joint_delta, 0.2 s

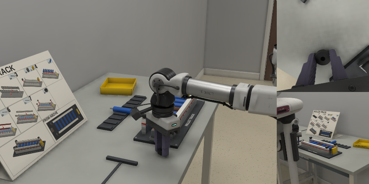R joints -73 95 87 104 84 92 -62, 703 173 838, 0 0 -100, 50 -87 0, 26. Torso joints 529. Base. Camera 812 1077 1354, -4 -94 -34, -100 4 -1

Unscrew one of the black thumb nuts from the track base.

R500500500500500500500514 B500500500
